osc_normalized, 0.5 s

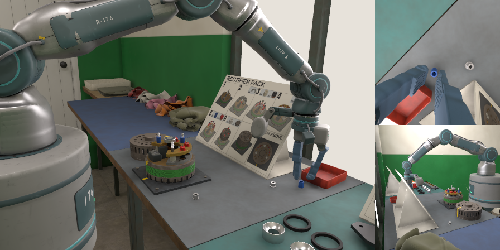R 724 96 39, 0 0 -100, -80 60 0, 20. Camera 328 -631 399, 10 96 -27, 99 -11 0

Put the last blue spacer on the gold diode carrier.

[-0.013, -0.003, -0.038, 0.000, 0.000, 0.000, 0.56]
